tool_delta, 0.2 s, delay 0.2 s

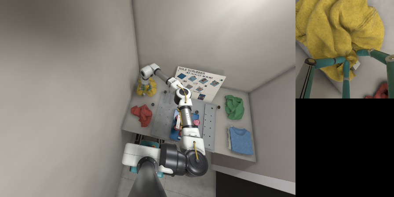R -40 1067 578, -9 100 2, 21 3 -98, 21, tips 0 -6 199, 33 19 200, -2 6 198. Base. Camera 1901, 0 92 40, 100 0 0

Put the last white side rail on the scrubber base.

R492489505502495500485t500504499i500500500m502495498 B500500500
